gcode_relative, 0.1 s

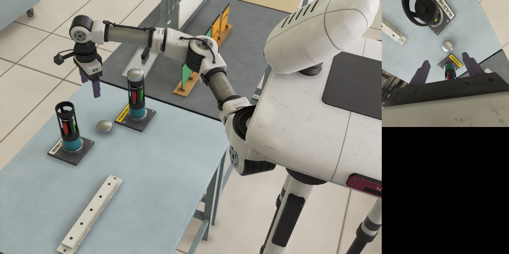R 833 -161 235, 1 0 -100, 85 -53 1, 79. Base. Camera 152 759 1205, 23 -66 -72, -93 -37 5

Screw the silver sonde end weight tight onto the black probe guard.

G91 G1 X-2.1 Y-6.1 Z-10.7 A0.0 B-0.1 C4.3 S78.9
